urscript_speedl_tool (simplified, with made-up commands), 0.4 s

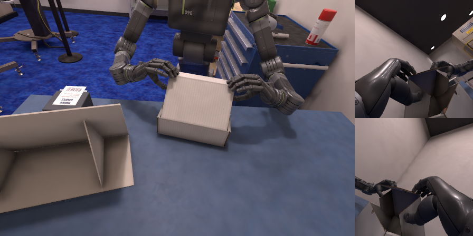R 4 349 556, 84 31 -45, 28 -95 -12, 57, tips 15 10 124, 21 82 125, 4 83 125, -12 84 121, -27 85 109. L 212 347 510, -94 33 -9, 33 94 1, 47, tips 15 -18 125, 22 -82 126, 4 -79 126, -13 -76 122, -28 -78 109. Base. Camera 503, 5 69 72, 100 -8 0

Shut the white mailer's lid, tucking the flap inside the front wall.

right: speedl(in_tool([-0.001, -0.001, 0.001, 0.00, 0.00, 0.00]), a=5)
right: rq_move(110)
right: set_thumb([0.000, 0.002, 0.000])
right: set_index([0.000, 0.000, 0.000])
right: set_middle([0.000, 0.000, 0.000])
right: set_ring([0.000, 0.000, 0.000])
right: set_little([0.000, 0.000, 0.000])
left: speedl(in_tool([-0.108, -0.014, -0.012, -0.83, -0.01, 0.19]), a=5)
left: rq_move(6)
left: set_thumb([0.000, 0.054, -0.001])
left: set_index([0.000, -0.048, -0.001])
left: set_middle([0.000, -0.049, 0.000])
left: set_ring([0.000, -0.057, -0.003])
left: set_little([0.000, -0.047, -0.010])
set_base([0.000, 0.000, 0.000])
